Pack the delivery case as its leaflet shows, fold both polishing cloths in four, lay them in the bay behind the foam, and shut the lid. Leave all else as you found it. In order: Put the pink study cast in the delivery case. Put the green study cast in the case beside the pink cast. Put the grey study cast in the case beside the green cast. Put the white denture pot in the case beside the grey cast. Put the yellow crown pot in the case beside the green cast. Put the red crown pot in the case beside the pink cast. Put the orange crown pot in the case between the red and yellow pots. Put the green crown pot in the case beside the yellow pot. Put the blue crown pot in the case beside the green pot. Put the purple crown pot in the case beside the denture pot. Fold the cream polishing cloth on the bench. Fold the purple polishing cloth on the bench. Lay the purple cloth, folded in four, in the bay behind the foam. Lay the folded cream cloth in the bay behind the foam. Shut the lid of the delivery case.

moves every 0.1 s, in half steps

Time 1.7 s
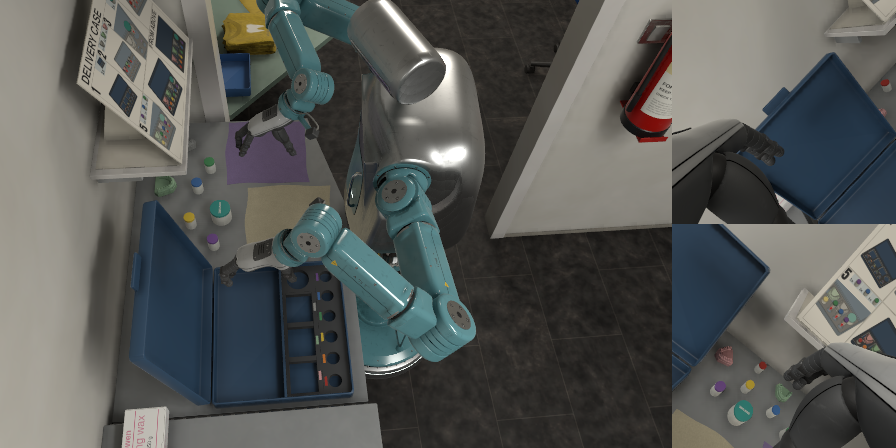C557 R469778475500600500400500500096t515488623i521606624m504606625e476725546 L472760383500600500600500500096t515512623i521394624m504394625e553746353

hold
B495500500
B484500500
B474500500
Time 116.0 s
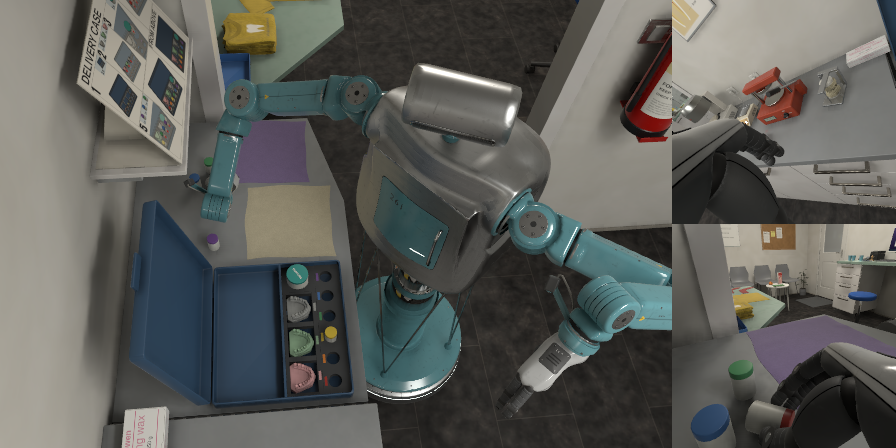C557 R425858509450574544566500575023t515528624i522564625m504568625e454782518 L590760333500600500571500570096t515512623i521394624m504394625e668747368

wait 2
Rt500507499i499495499
Rt500506499i499496499
Rt500505499i499497499m500498500
R498502501t500504499i500498499m500499500
Rt500503500
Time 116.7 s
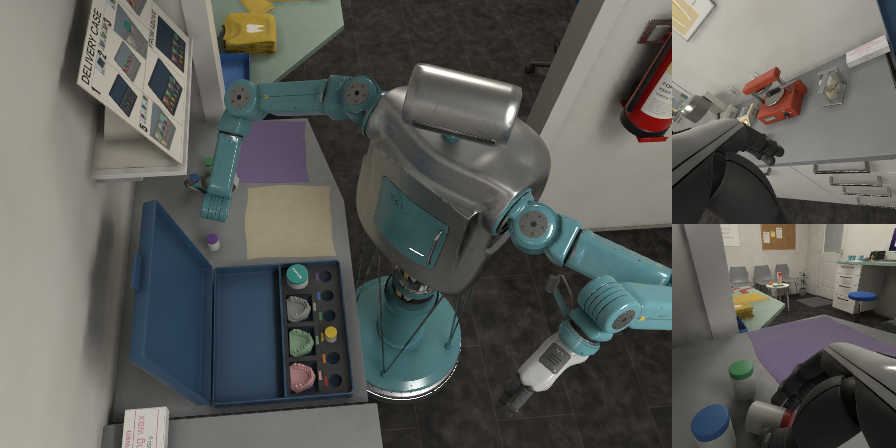C557 R425858509450574545566500575024t515527624i521565625m504568625e454782518 L590760333500600500571500570096t515512623i521394624m504394625e668747368

R500496500t500502500i500498500
R500490500t500503499
R498482501
R500474500t500502499i500499499
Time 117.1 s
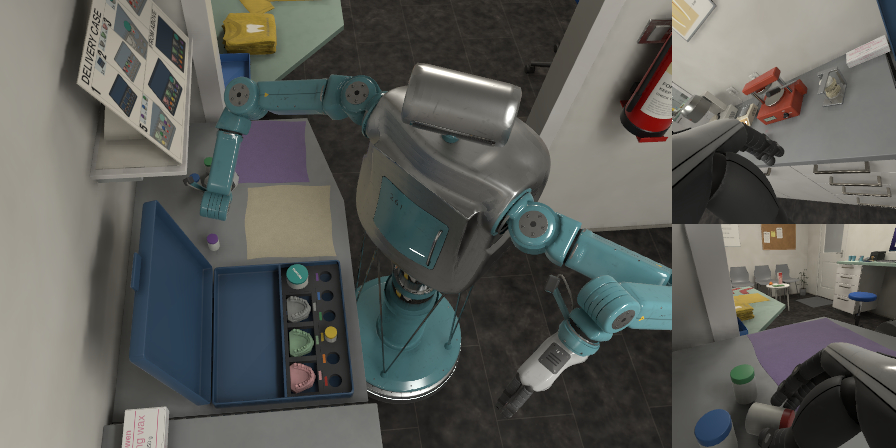C557 R425855509450574544566500575024t515527624i521565626m504568625e454781519 L590760333500600500571500570096t515512623i521394624m504394625e668747368

R504470499m500499500
R507472496t500503500
R510474493t501507499i500496499m500498499
R514476492t501510498i500494499m500497499
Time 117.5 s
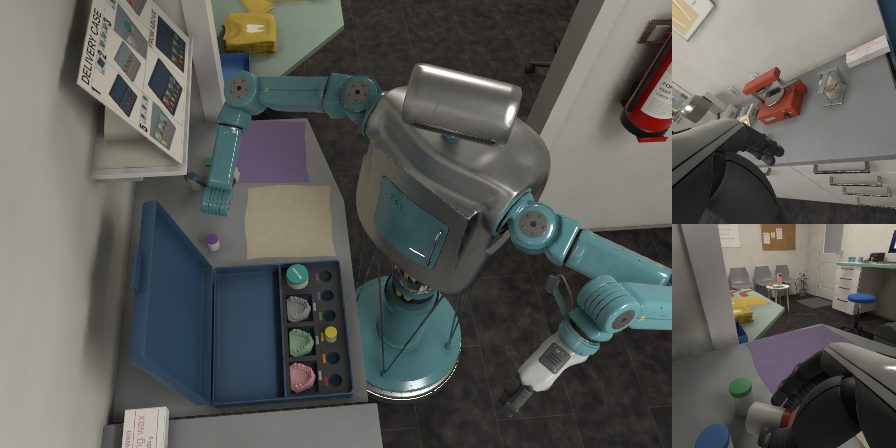C557 R427849508450574544566500575023t515527624i521564625m504568625e454779521 L590760333500600500571500570096t515512623i521394624m504394625e668747368

R518480490t501508498i500495499e496482499
R520484490e494482494
R517486488t500505499i499497499e496486493
R514490492t500504499i499498499m500498499e496490495
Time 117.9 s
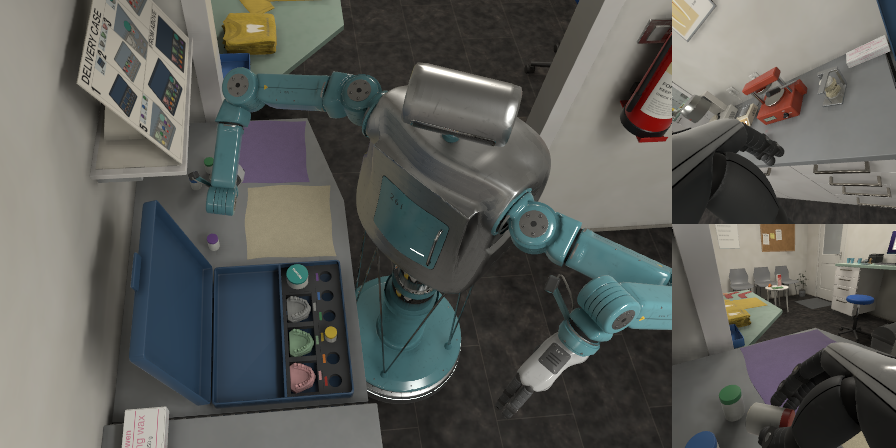C557 R431846506450574544566500575023t515528624i521564625m504568625e453776521 L590759333500600500571500570096t515512623i521394624m504394625e668747368

R509496495t500503500i499498500
Ri500498500
Rt500504499
Rt500503499i500499500m500499500
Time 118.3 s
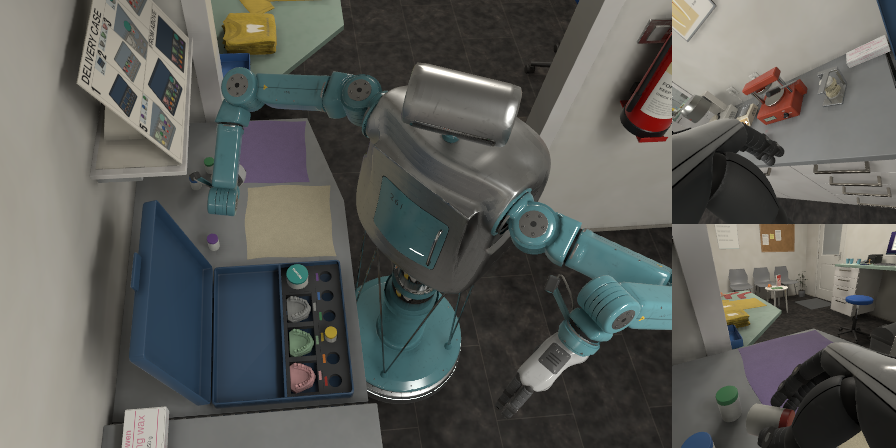C557 R432846505450574544566500575023t515527624i521564625m504568625e453775520 L590760333500600500571500570096t515512623i521394624m504394625e668747368

Rt500502499
R503498497497500497500
R508498491493500490500t500501500i500499500
R512496486487500483500t500502500
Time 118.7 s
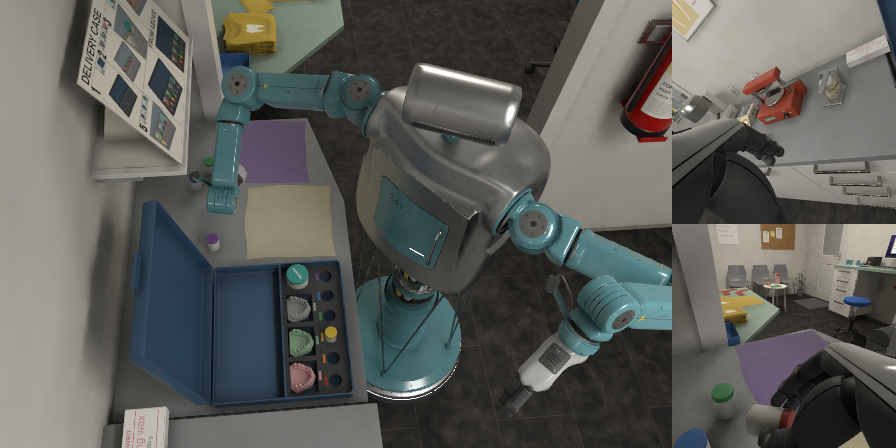C557 R433845504453577543566499575024t515527624i521564626m504568625e453774521 L590760333500600500571500570096t515512623i521394624m504394625e668747368

R515496481481500479500
R518494478478502475500
R520496475478502475500
R521496473478502475500
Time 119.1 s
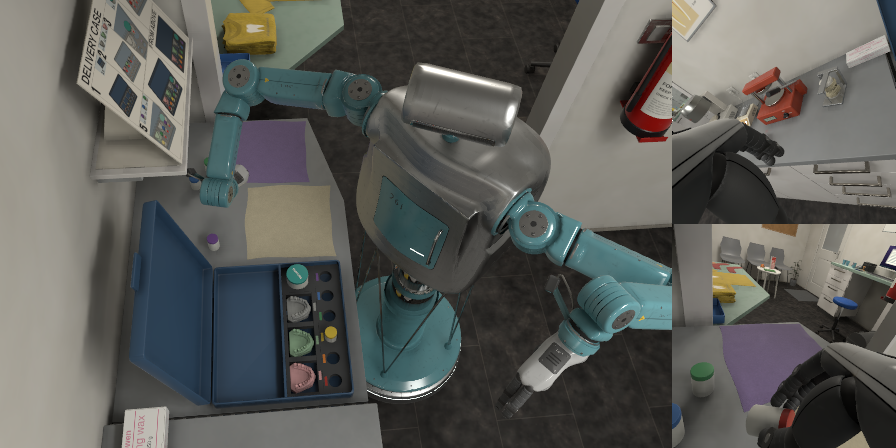C557 R437845498469591529567500574024t515527625i521564626m504568625e453772524 L590760333500600500571500570096t515512623i521394624m504394625e668747368

R521496473478502475500
R523498472478502475500
R523498472476502476500t500501500
R525500472477504478500
